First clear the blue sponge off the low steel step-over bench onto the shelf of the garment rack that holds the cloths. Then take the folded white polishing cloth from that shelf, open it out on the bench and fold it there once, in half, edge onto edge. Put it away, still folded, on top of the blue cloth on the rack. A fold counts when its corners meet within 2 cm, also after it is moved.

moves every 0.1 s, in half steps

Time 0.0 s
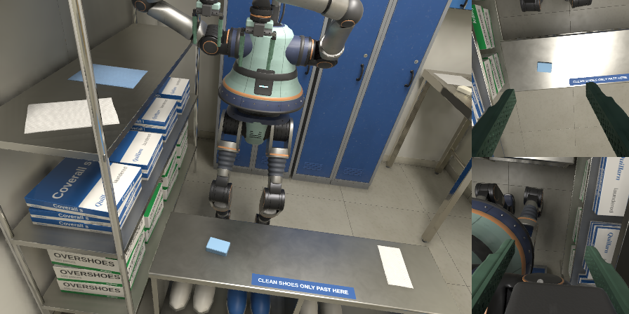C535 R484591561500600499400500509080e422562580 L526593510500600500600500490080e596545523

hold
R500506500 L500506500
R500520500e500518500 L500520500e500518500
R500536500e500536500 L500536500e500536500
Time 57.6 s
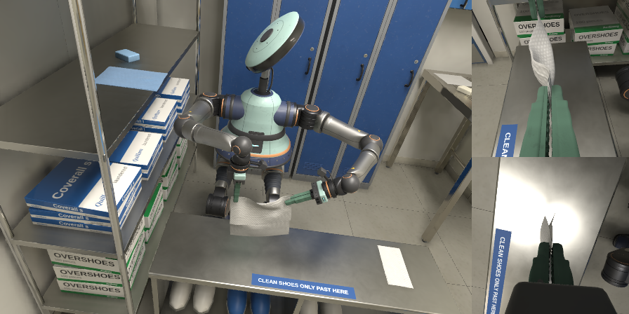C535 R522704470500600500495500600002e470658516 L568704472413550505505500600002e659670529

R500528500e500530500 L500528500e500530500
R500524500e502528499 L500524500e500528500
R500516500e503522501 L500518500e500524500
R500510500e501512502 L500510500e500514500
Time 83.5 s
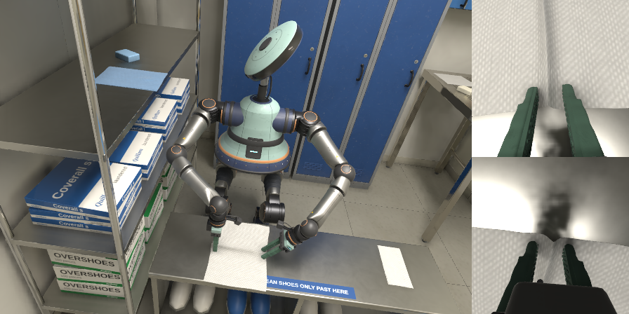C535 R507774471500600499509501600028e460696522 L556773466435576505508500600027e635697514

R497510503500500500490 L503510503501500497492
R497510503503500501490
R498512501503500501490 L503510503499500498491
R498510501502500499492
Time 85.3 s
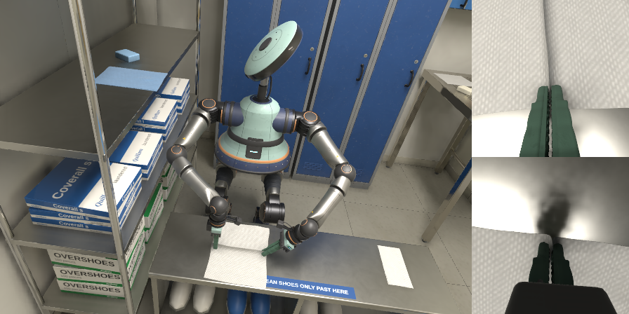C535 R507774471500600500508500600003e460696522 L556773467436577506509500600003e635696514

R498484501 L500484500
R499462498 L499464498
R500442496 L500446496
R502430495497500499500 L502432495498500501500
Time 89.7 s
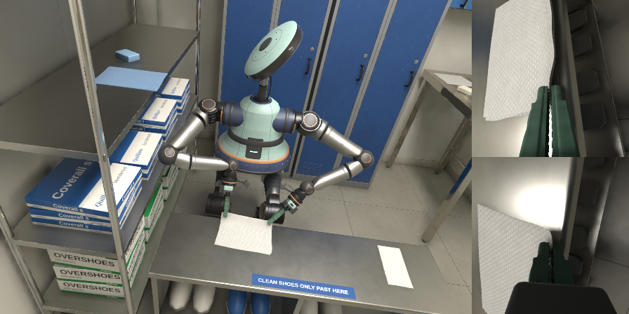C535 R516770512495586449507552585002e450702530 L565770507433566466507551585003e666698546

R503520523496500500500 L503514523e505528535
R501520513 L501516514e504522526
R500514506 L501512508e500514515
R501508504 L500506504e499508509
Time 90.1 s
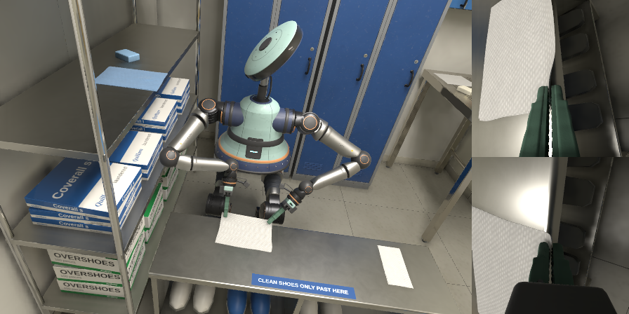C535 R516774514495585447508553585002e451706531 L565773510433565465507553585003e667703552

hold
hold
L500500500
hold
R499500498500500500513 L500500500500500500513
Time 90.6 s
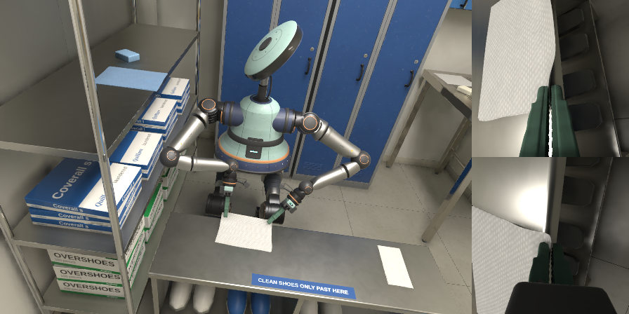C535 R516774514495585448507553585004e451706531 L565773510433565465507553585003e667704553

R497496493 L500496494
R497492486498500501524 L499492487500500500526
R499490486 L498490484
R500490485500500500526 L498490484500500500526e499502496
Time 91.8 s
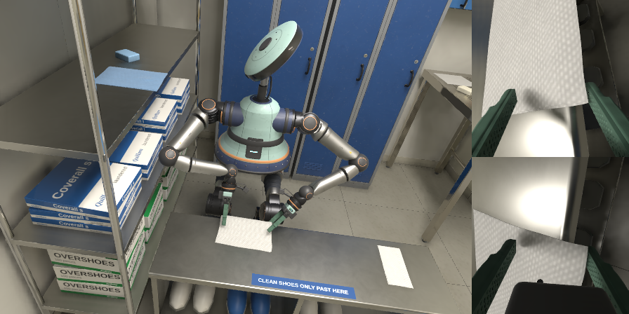C535 R515777508495585447507553584077e450704531 L564775504433565465507553585078e665707551

R501508504 L501510502
hold
R500500500
hold
R500498500500500500495 L500498500500500500495
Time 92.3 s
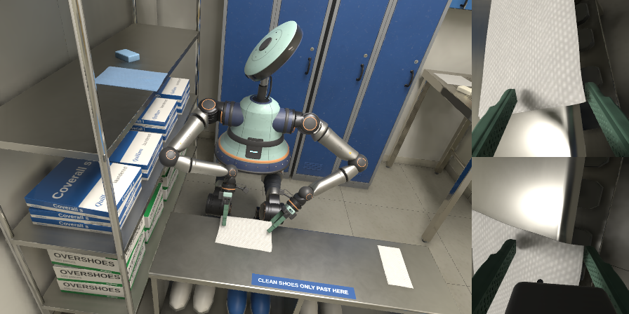C535 R515777508495585447507553584077e451705531 L564776504433565465507553585078e665708552

R499488498 L499488498
R499478496500500500488 L499476498500500500483
R499472498 L500472500
R501474502500500500480 L500470500498500501478
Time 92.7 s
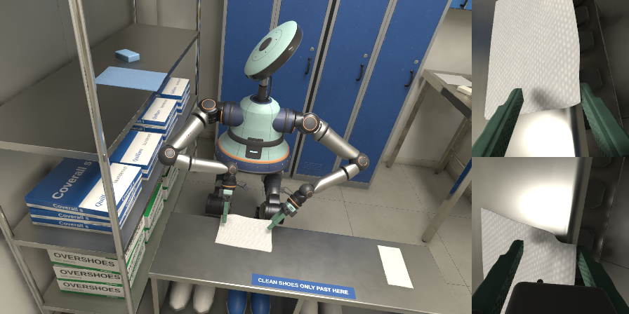C535 R515772508495585447507553584057e450703530 L564772505433566466507552585059e666706552

R500484511 L501478502
R501494514500500500475 L501484502496500501472
R501504514 L500490504
R502508516500500500477 L500494504494500502474
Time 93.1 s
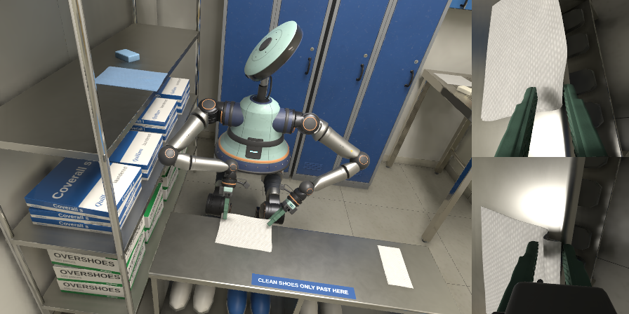C535 R516772511495585447507553584023e450703530 L565772509433566467508551586026e667705553

R502510516 L501496502
R501510514500500500491 L501498502494500502479e500510517
R501508513500500500493 L501498502e501512519
R501506513500500500494 L499496498e500510515
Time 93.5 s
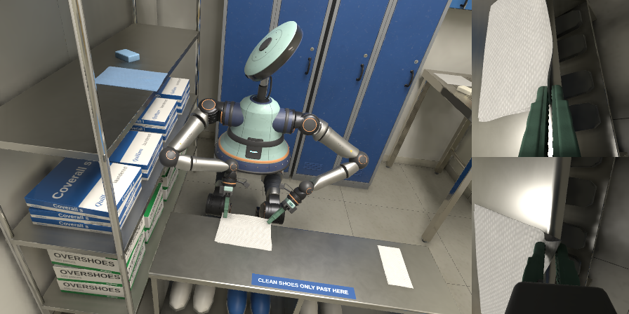C535 R516773514495585447507553584011e451706531 L565772510432565465508553584003e667707556

R501506508500500500494 L501498497e498508512
R501504502500500500494 L501506502
hold
hold
hold
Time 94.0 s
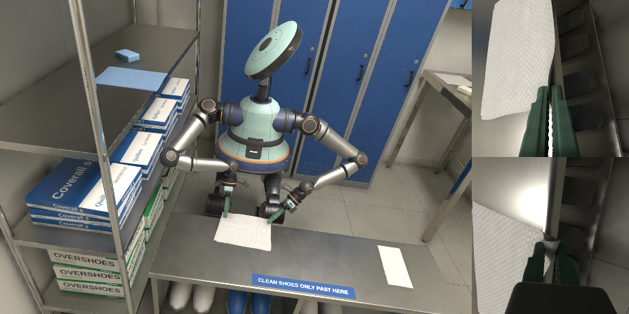C535 R516774514495585447507553584011e451706531 L565773510432564465507554584003e667708558

R499498498500500500511
R500494494
R502492488500500500507
R506492489
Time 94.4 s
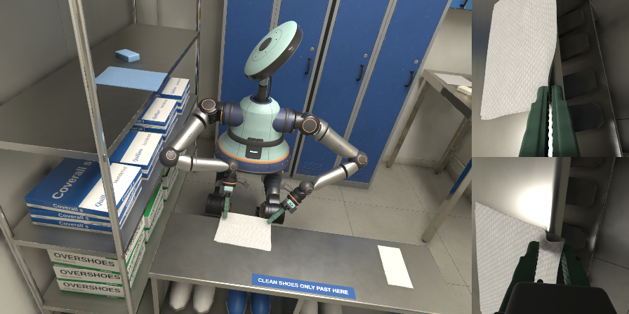C535 R516773513495585447507553584026e451705531 L565773510432565465507553584003e667708558

R512492491
R512494493
R511498496
hold
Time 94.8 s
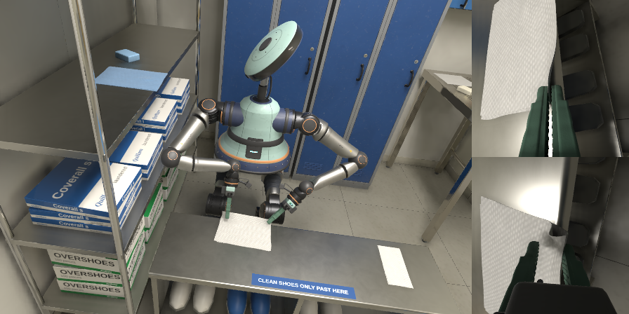C535 R519772512495585447507553584026e453705529 L565773510432565465507553584003e667708558

hold
hold
R501502504500500500488
R503506507500500500474
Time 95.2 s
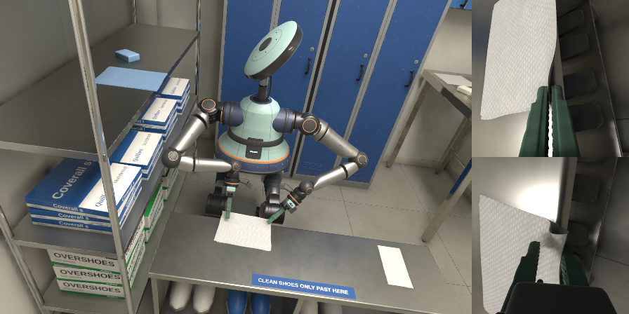C535 R519772512495585447507553584019e453706529 L565773510432565465507553584003e667708558

R503508512
R501506513
R501504508
hold
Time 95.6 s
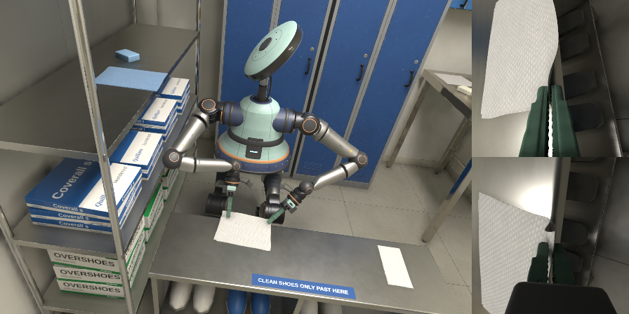C535 R519773514495584446507554584005e454707530 L565773510432565465507553584003e667708558

hold
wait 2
R499506503506500500500 L500498500504500499500
R499502503508500499500 L500496500506500500500
R497494499514500499500 L500488496513500499500
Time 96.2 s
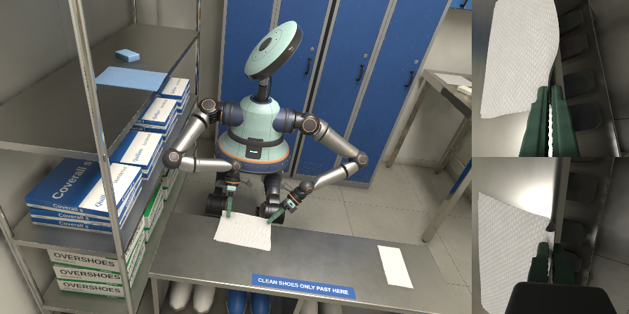C535 R519772514495585448508553585004e454706529 L565772510432565466507552585003e667707557

R499486496523500499500 L499480492520500496500
R498480494525500499500 L498478490523500497500
R500474494521498498500 L499478492521500498500
R500482496514498499500 L500484494514500499500
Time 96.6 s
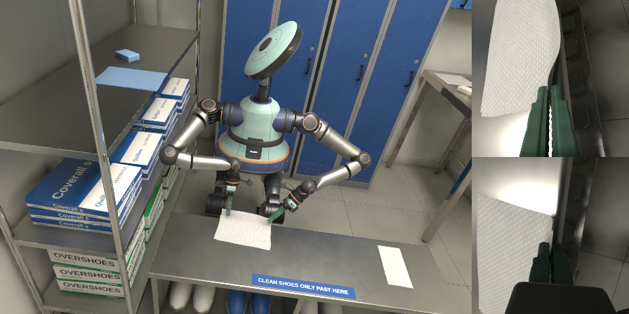C535 R519768513496593462508538592002e451701528 L565768508434571477508538592002e667703551

R501492497508500499500 L499492498508500499500
R499496498
hold
hold
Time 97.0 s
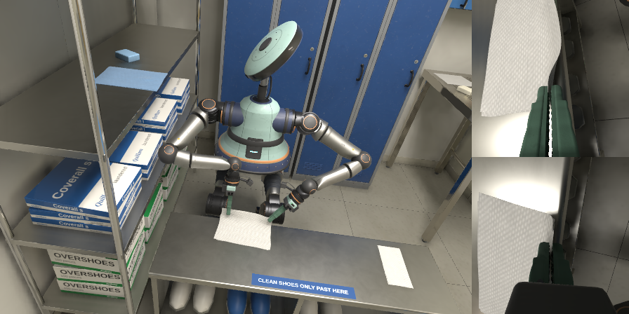C535 R519767512497594466508534594002e450699528 L565767508434572479508534594002e666702550

hold
R501496497504500499500 L499494498504500500500
R499488492508500499500 L499486492509500501500
R497474482515500500500 L499474481514500499500
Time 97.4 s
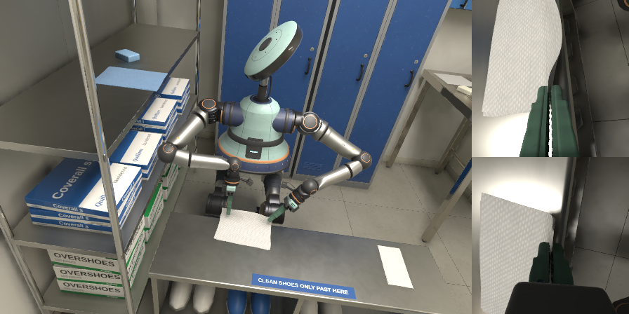C535 R519765511497595470508530595002e450698528 L565765507434573483508530595002e666702549

R495460472523500499500 L498460473523500497500
R496450463529500497500 L497450465529500497500
R496444458529498497500 L495444461530500499500
R500442451521498498500 L497440454524498501500
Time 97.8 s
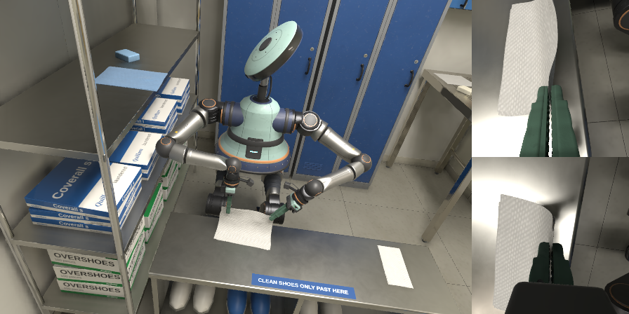C535 R518753503499599490508510599002e449690526 L564753499435576498509510599002e663700541

R500442440514498499500 L498440447514498503500
R499444432509496501500 L500442440509498505500
R500444429504494500500 L500442435507498506500
R501444426504496500500 L500442435505498507500
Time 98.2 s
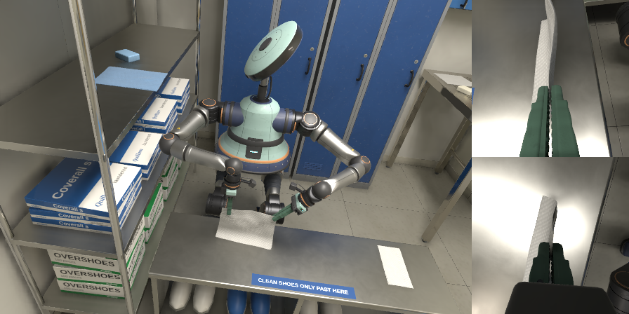C535 R519740488500600497505503600002e454683522 L564740485432573502507503600002e658698533

R501444426504496500500 L501442437505498507500
R502442430503494501500 L502440441505496507500
R502436435502492499500 L503436447504496509500
R507430448500490500500 L508430467502496510500
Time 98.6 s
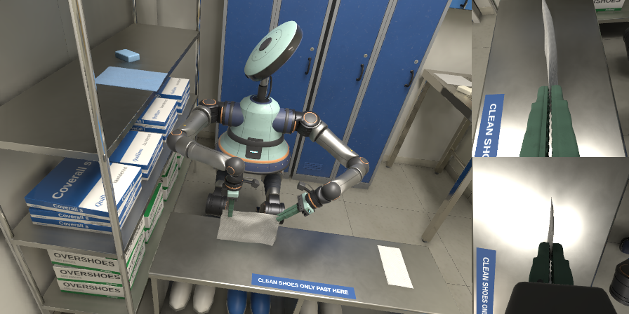C535 R519726473500600500500500600002e462676518 L565726473428569503505500600002e653695527

R512422461500486500500 L513422484502494510500
R514420471500484500500 L516420496501494513500
R515428477500486500500 L513428501501494513500
R511450485498490501500 L510450503501496508500
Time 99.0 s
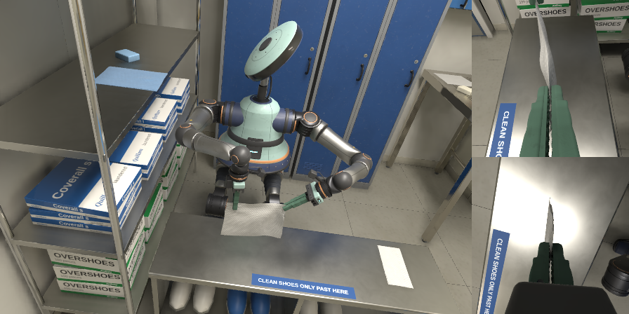C535 R523710468501600500489500599002e471667516 L568710472422563500500500600002e656691528

R506476493 L505474502
R501490497500498500500 L501490502501500502500
hold
hold
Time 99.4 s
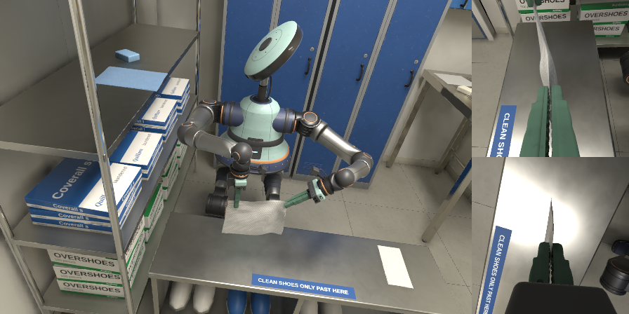C535 R523708467500600500488500599002e473665516 L568708473421562500500500600002e656690528

hold
hold
hold
hold
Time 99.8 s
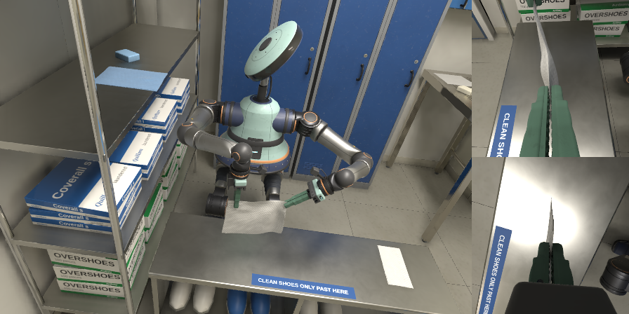C535 R523708467500600500488500599002e473665516 L568708473421562500500500600002e656690528

hold
hold
hold
hold
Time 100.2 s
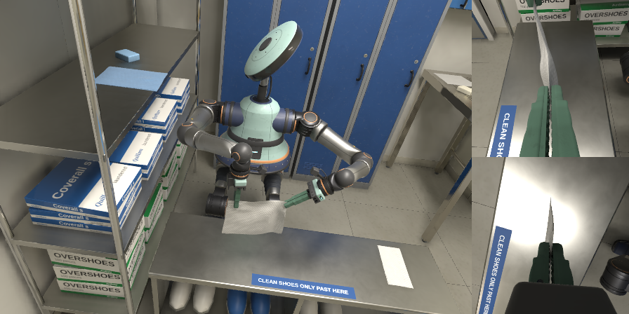C535 R523708467500600500488500599002e473665516 L568708473421562500500500600002e656690528

hold
hold
hold
hold
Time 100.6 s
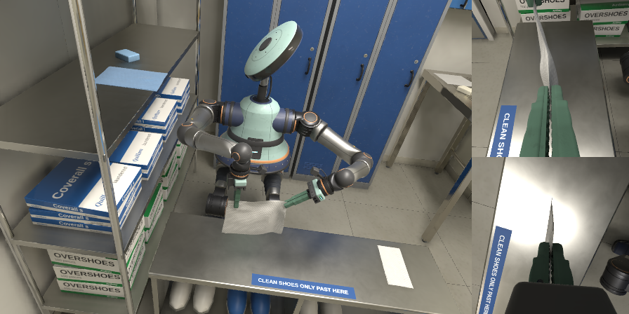C535 R523708467500600500488500599002e473665516 L568708473421562500500500600002e656690528

hold
R500496500 L500496500
R500490500e503486501 L500490500e498492501
R502484499e502478499 L500484500e500484500
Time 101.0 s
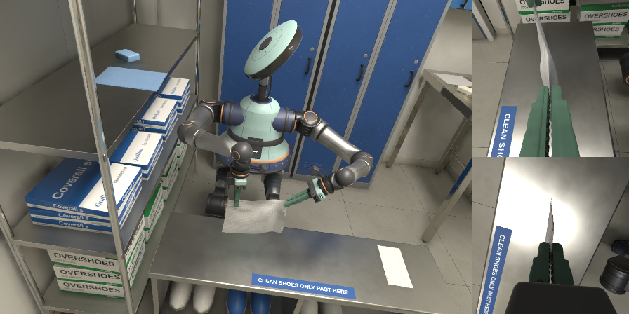C535 R523706467500600500488500599002e473664516 L568706473421562500500500600002e656690528

R500478500e502474499 L502478499e500476500
R500472500e500472500 L502474499e500470500
R500466500e500466500 L500466500e500464500
R500462500e502462499 L500460500e500462500
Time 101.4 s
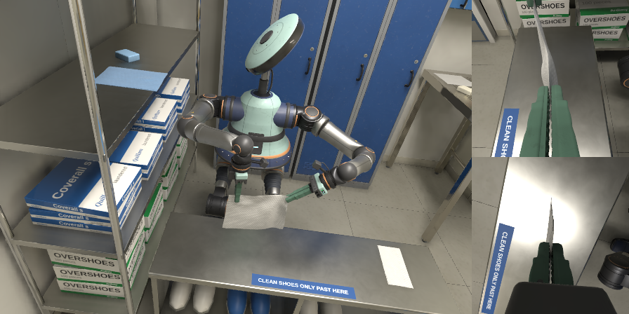C535 R523700467500600500488500599002e473657516 L568700472421562500500500600002e656683528

R500454500e503458501 L500454500e499460498
R500454500e503460501 L500456500e499462498
R500462500e502464499 L500462500e499466498
R500466500e502466499 L500466500e498468501
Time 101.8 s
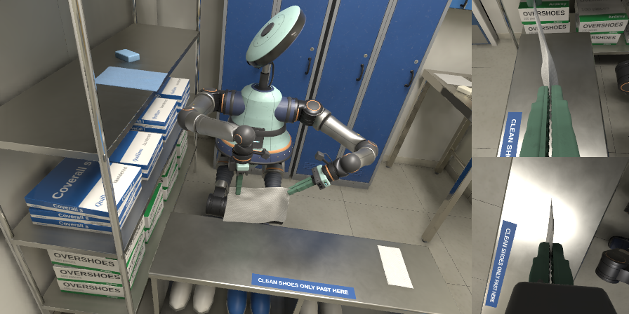C535 R523690467500600500488500599002e473649516 L568690472421562500500500600002e656675528

R500464500e500464500 L500464500e500464500
R500468500e500466500 L498466501e500464500
R500468500e500468500 L500468500e500466500
R498468501e500466500 L500468500e501468502
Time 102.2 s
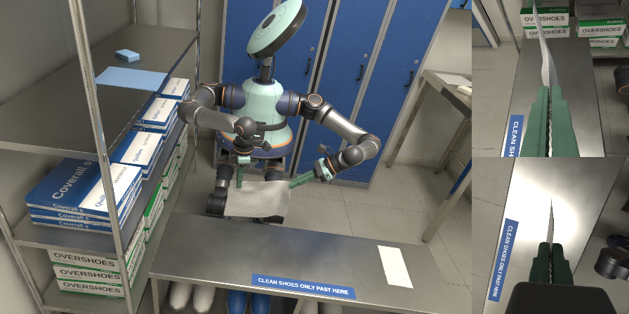C535 R523683467500600500488500599002e473641516 L568683472421562500500500600002e656667527

R498470501e500468500 L500468500e501468502
R500468500e502470499 L500468500e500470500
R500468500e502470499 L500468500e500470500
R500474500e500472500 L500474500e501472502
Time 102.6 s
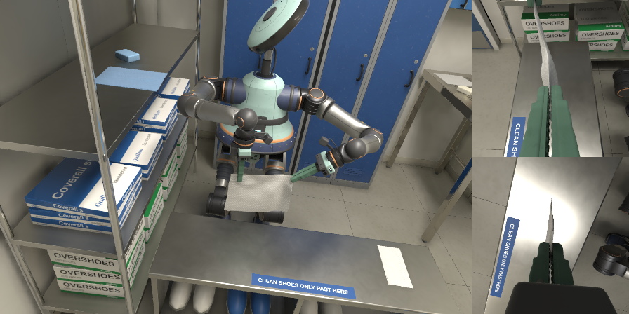C535 R523676467500600500488500599002e473634516 L568676472421562500500500600002e656661527

R500472500e502470499 L500472500e499470503
R500466500e502466499 L500466500e499466503
R500462500e502462499 L500462500e500462500
R500466500e500464500 L500466500e500464500
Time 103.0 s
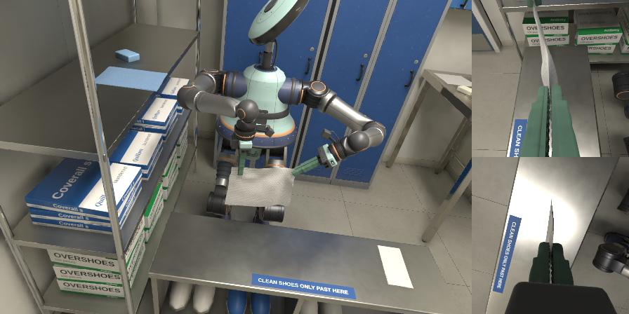C535 R523668467500600500488500599002e473627516 L568668472421562500500500600002e656653528

R500466500e500464500 L500466500e500466500
R500466500e500466500 L500466500e500466500
R500464500e502466499 L500464500e500466500
R500466500e502466499 L500466500e500466500
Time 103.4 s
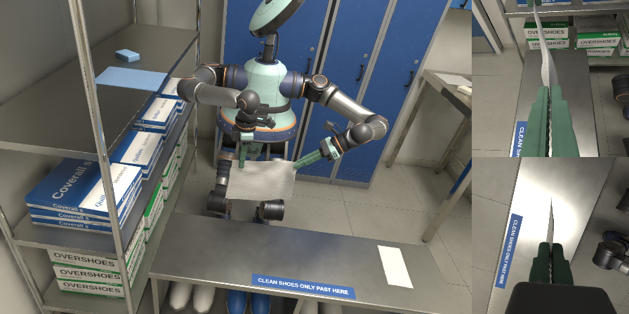C535 R523661467500600500488500599002e473619516 L568661472421562500500500600002e656646528

R500468500e502466499 L500468500e500468500
R500468500e500468500 L500468500e500470500
R500470500e500470500 L500468500e500470500
R500470500e502470499 L500468500e500468500
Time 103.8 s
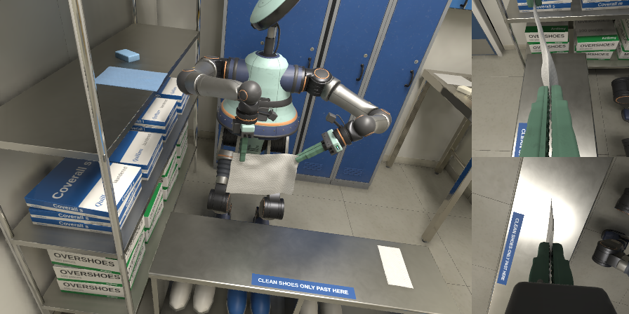C535 R523654467500600500488500599002e473612516 L568654472421562500500500600002e656639527

R500472500e500472500 L500474500e501470502
R500468500e500468500 L500468500e501468502
R500468500e500468500 L500468500e500468500
R500468500e500468500 L500468500e500470500
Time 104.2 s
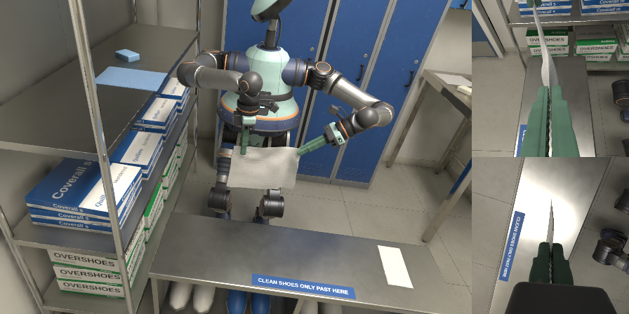C535 R523647467500600500488500599002e473605516 L568647472421562500500500600002e656631527

R500470500e500470500 L500470500e500470500
R500470500e500470500 L500470500e501470502
R500468500e500468500 L500468500e500468500
R500464500e500464500 L500464500e500466500
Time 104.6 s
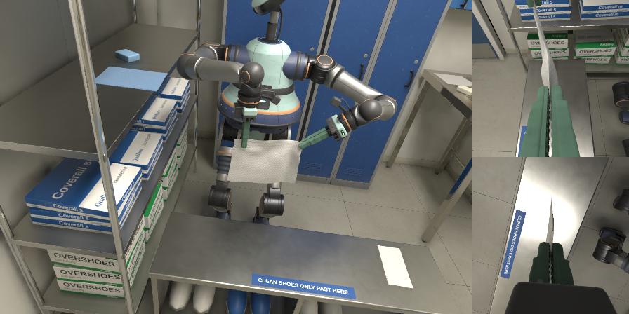C535 R523640467500600500488500599002e473598516 L568640472421562500500500600002e656625528

R500464500e500464500 L500464500e500464500
R501466502e500466500 L500466500e500466500
R500470500e500468500 L500468500e501468502
R498466501e500466500 L500466500e500466500
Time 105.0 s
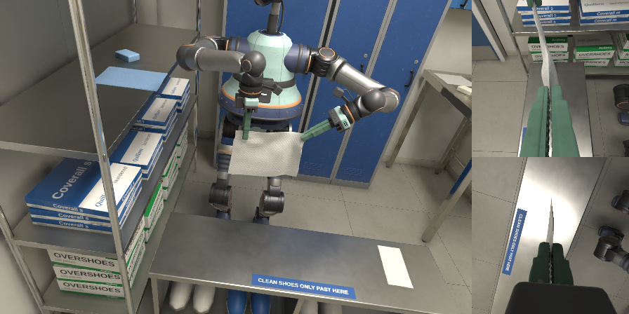C535 R523632467500600500488500599002e473591516 L568632472421562500500500600002e656617527

R498468501e500468500 L500468500e500468500
R500468500e502470499 L500470500e500470500
R500472500e502472499 L500474500e501472502
R500472500e502472499 L500472500e501472502
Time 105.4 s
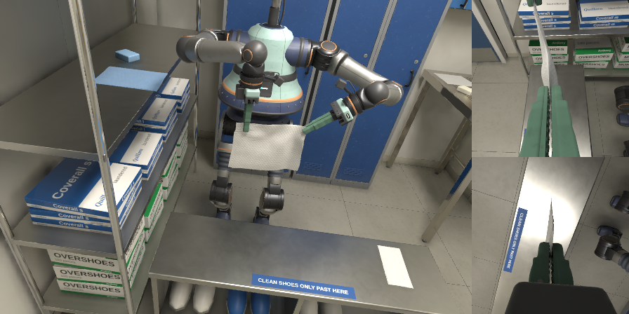C535 R523626467500600500488500599002e473584516 L568626472421562500500500600002e656610527

R500472500e502472499 L500470500e499472503
R500466500e502464499 L500464500e499466503
R500462500e502460499 L500460500e500460500
R500464500e502464499 L500466500e500464500
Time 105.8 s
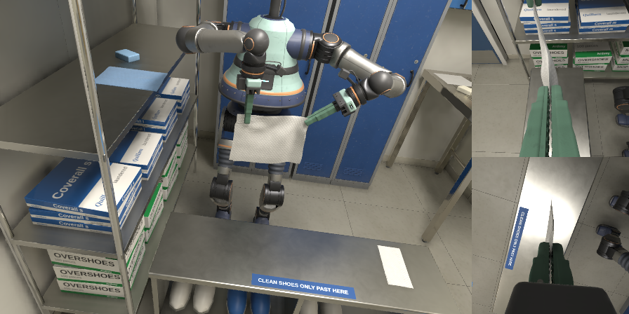C535 R523618467500600500488500599002e473576516 L568618472421562500500500600002e656603527

R500468500e502466499 L500468500e501468502
R500468500e502466499 L500468500e501468502
R500466500e502468499 L500466500e500466500
R500472500e500470500 L500472500e501470502
